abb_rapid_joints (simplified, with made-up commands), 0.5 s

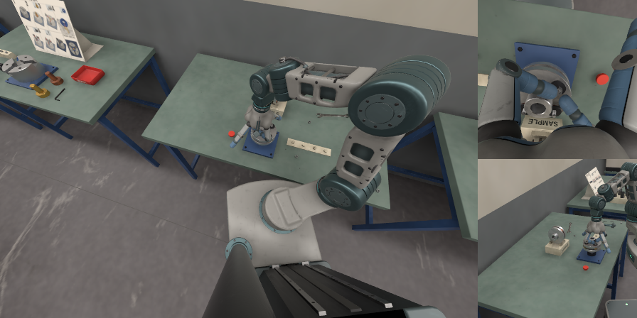R joints 77 -113 13 110 0 57 7, 383 48 104, 0 0 -100, 87 49 0, 11, tips 0 -13 128, 124 0 138, 0 16 132, -124 0 138. Torso joints 584. Base. Camera 0 158 683, 42 -4 -91, -9 -100 0
MoveAbsJ [77.0,-113.3,13.0,110.3,0.1,56.5,7.0], v10, fine, tool0;
g_MoveTo 10.6;
Set_thumb [0.0,-13.2,128.2];
Set_index [123.8,0.0,138.4];
Set_middle [0.0,16.3,132.3];
Set_ring [-123.8,0.0,138.4];
Set_torso [583.8];
Set_base [0.0,0.0,0.0];

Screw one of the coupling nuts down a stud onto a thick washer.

MoveAbsJ [79.7,-115.5,16.6,108.7,0.0,55.1,12.5], v30, fine, tool0;
g_MoveTo 7.3;
Set_thumb [0.0,-13.2,127.7];
Set_index [124.2,0.0,138.4];
Set_middle [0.0,13.3,127.3];
Set_ring [-124.2,0.0,138.4];
Set_torso [585.1];
Set_base [0.2,0.0,0.0];
